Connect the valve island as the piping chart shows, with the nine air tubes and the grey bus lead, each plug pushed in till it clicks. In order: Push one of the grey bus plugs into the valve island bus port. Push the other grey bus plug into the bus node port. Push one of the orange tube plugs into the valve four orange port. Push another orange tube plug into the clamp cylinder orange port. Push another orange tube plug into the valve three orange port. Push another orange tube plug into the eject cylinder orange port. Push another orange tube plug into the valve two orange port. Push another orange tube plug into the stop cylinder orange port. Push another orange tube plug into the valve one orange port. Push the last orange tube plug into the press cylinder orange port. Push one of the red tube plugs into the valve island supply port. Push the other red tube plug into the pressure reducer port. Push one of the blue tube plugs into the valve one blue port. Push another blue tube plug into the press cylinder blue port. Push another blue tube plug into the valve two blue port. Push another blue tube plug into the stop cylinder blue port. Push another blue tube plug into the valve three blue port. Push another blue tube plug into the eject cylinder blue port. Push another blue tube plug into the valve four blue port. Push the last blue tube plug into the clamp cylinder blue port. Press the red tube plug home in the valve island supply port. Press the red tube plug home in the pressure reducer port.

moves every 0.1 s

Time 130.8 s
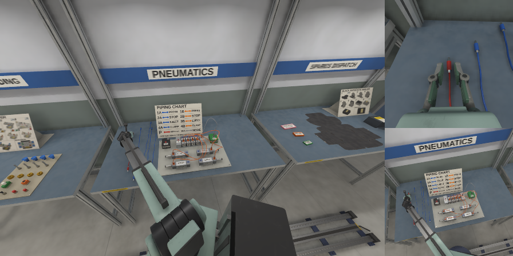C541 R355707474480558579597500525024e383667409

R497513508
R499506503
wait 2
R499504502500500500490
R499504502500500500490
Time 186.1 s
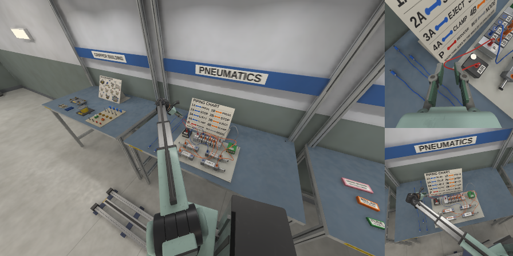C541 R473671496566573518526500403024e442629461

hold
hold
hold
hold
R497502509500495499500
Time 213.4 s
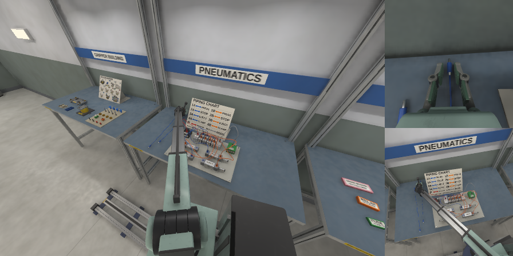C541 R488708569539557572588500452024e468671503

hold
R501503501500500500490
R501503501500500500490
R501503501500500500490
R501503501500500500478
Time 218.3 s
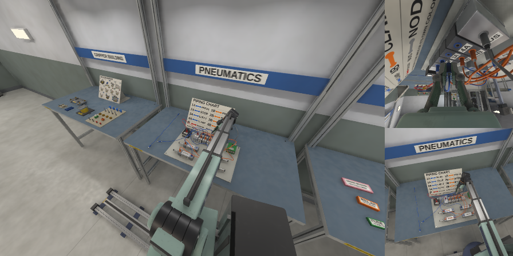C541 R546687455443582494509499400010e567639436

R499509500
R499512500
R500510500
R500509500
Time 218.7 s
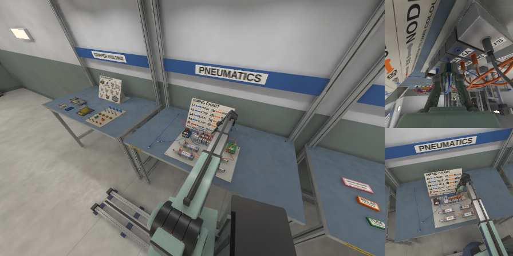C541 R546691455443582494509499400010e567642436

R500507500
R500506500
R500504500500500500500
hold
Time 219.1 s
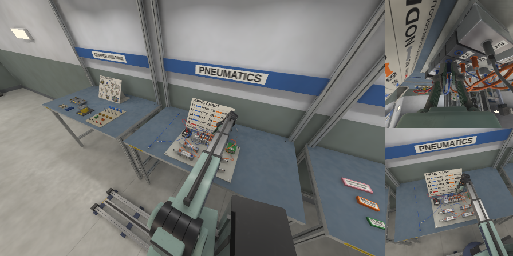C541 R546692456443582494509499400010e567643436

hold
R500505500
R500509500
R500512500
R499513500
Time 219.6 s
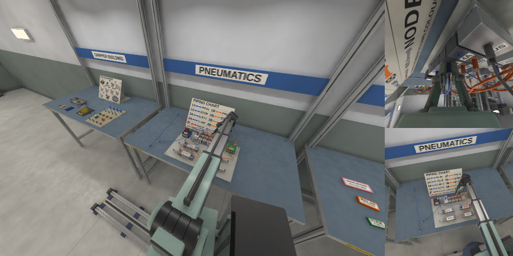C541 R546694456442581495509500400010e568644436

hold
hold
R499504500
R499501501
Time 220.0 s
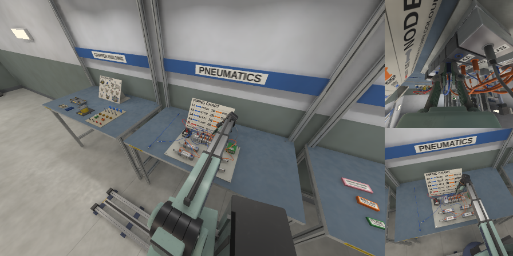C541 R546694456442581494509499400010e568645436

R499500501
hold
hold
R499500501500500500514
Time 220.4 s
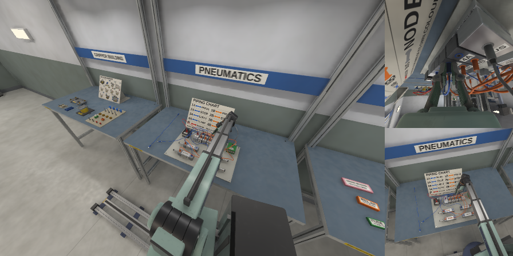C541 R546694456443582494509499400010e567644436

hold
hold
hold
R504494500
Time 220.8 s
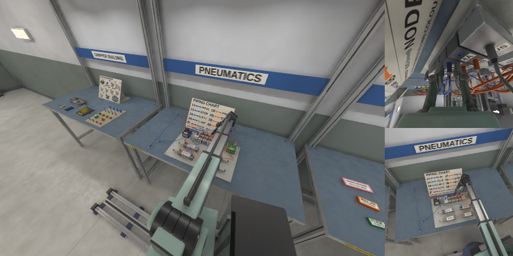C541 R545694456443582494509499400025e567644436

R511484501
R519469502501502499500
R524453504501504497500
R517446504500510493500
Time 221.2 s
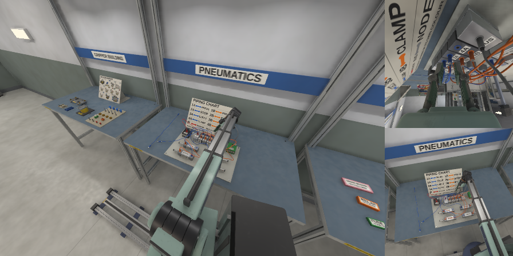C541 R552682457444583496506500400025e571636436

R500447501499519488500
R482457497498527484500
R469468493497532483500
R464479491497534485500
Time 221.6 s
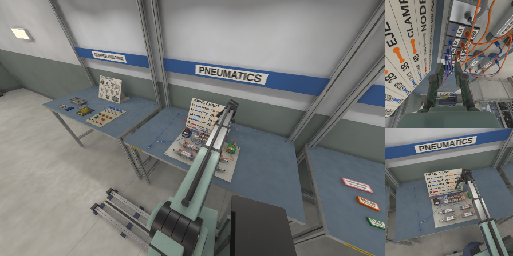C541 R546668456461592509475498403024e560618429

R461486490496534486500
R459491489494534488500
R457493489493535488500
R456496489492535490500
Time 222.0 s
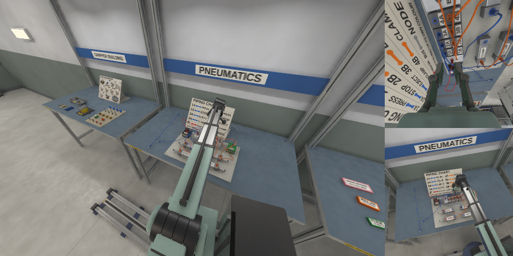C541 R532665452481597514438499422024e538612421

R456497489491535490500
R455499489490535492500
R455502490489535493500
R455504492488535494500
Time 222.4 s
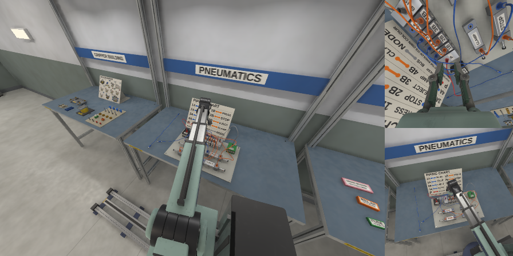C541 R516664448495600507411499454024e517610419

R456505494487535495500
R456507495487535497500
R457510495487535498500
R457513495487535500500
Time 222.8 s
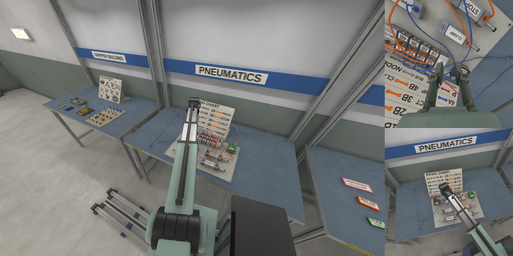C541 R503666446499600495401499489024e501612425

R457514496486535501500
R458515497486535502500
R458515498486535504500
R458515499486535505500
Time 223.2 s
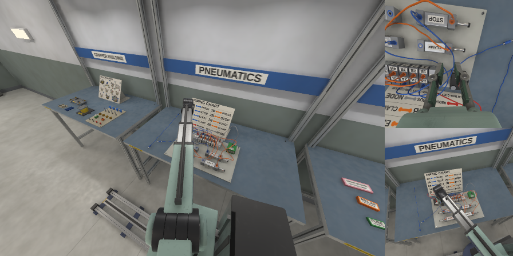C541 R486672445491597479407499536024e492617432

R458517499486535507500
R459517500487535508500
R461517500488534510500
R462517501489534512500
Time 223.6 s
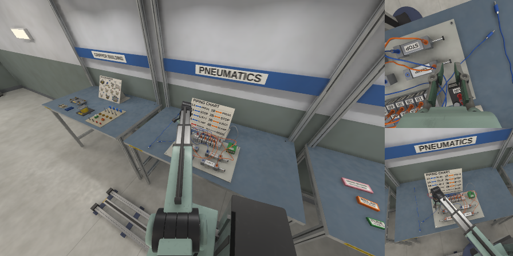C541 R472678445471591472429499570024e488625437

R462517502490534513500
R462519503491534515500
R464520505492533516500
R465521508493533518500
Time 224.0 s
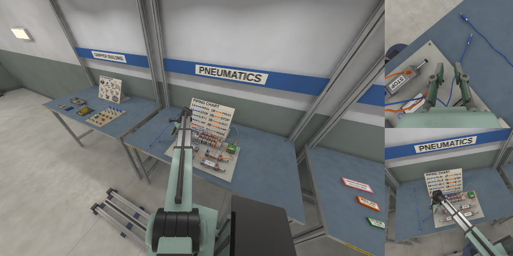C541 R459685446446581478462499592024e489635435

R466522510494532519500
R468523510496531520500
R471523511498528520500
R477520510499523518500
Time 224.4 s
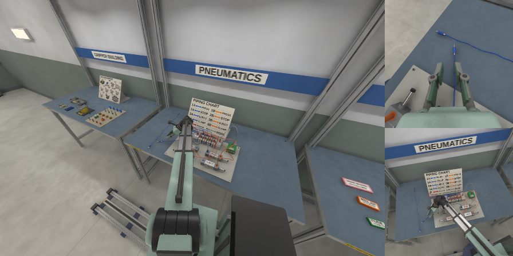C541 R448692450425566497496500600024e490649428

R483516509500517514500
R489511506501511509500
hold
hold
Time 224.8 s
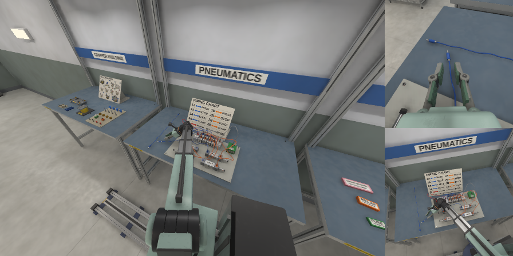C541 R444696452418557507509500600024e490658424

hold
hold
R487508501500497500500
R473517502500494499500
R463525503500492499500
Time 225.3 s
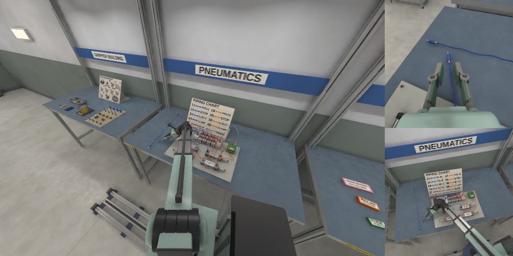C541 R440698452418557505506500600024e487660425

R463528502500492499500
R472525501500494500500
R480521501500496501500
R490513501
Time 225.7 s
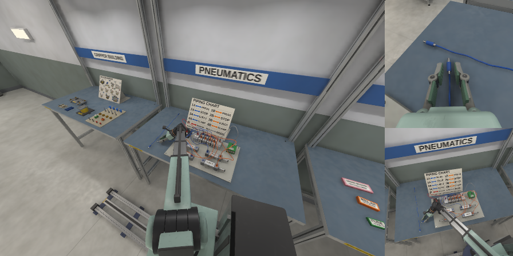C541 R430707453418558499498500600024e478668430

hold
hold
R499502500500500500490
R499502500500500500490
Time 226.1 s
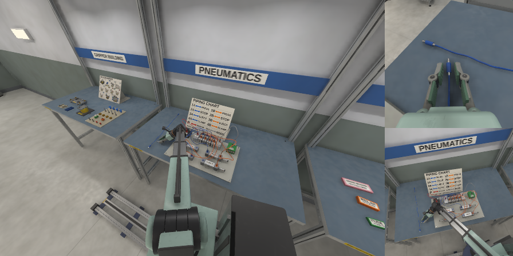C541 R429708453418557498498500600024e477669430

R499502500500500500490
hold
R499502501500500499486
hold
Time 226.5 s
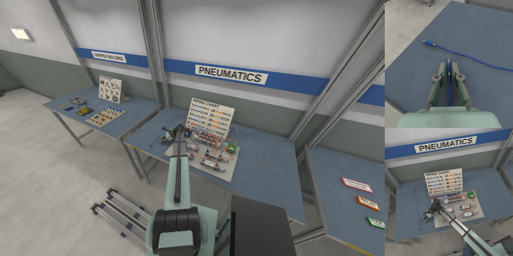C541 R429708453418557498498500600011e477669430

hold
hold
R499501501
R500493501500500498500
R503482500500500495500
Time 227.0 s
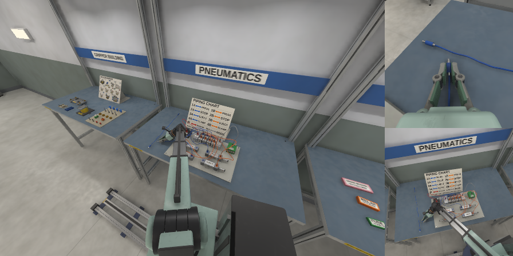C541 R429708453418558498498500600010e477669430

R510466497501500490500
R518454491501500485500
R527445484501501481500
R534442478500501478500
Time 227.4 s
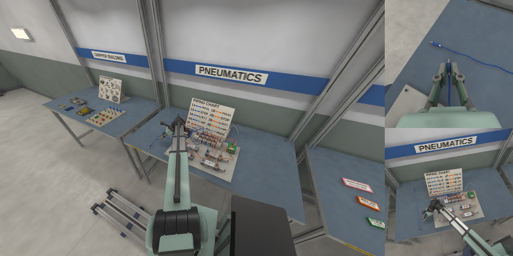C541 R435691449430572499498499600010e477651427

R540443473500501476500
R544446470500501476500
R546450469500501475500
R549453468500501475500
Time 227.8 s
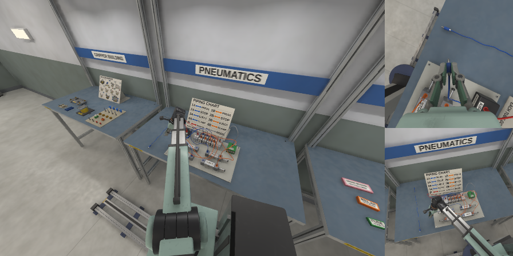C541 R448675441450587500499499600010e479626416

R551458465500500474500
R555464462500500473500
R558472460500500472500
R560479460500501471500
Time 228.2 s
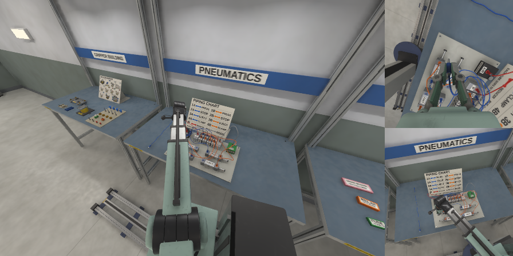C541 R467662428479598501499499600010e480609403

R562488460500501471500
R563495459500501471500
R564503458499500471500
R564510457499500470500
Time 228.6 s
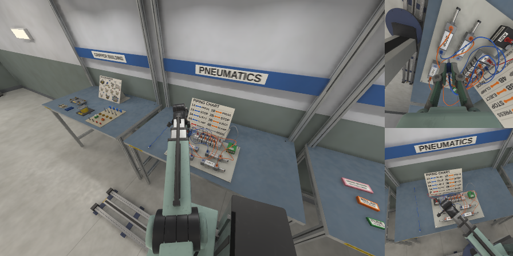C541 R491659412517599501500499600010e482607389

R562519458499500471500
R559528461500500473500
R551541466500500476500
R542550473500500479500
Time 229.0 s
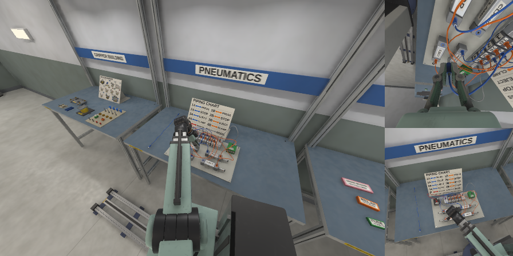C541 R510670399546589501500499600010e485618376

R529554481500500484500
R518552488500500490500
R509543493
R503532497500500498500
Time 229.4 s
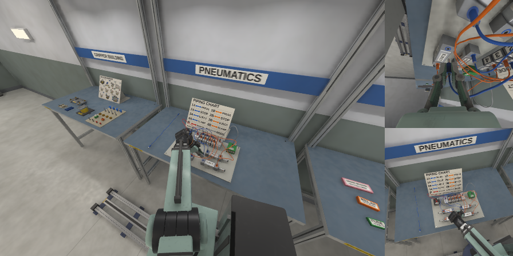C541 R517686395557582501500499600010e486635370

R500518499
hold
R500502500
hold
hold
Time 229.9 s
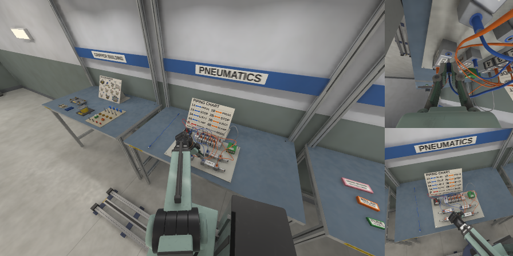C541 R517689395557582501500499600010e485639370

R501506500
R501510501
R501513501
R500511500
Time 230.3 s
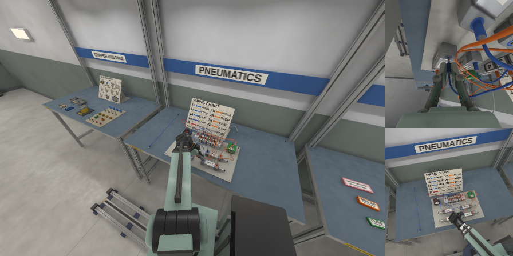C541 R517692395557582501500499600010e486641370

R500509500
R500508500
hold
R500504500
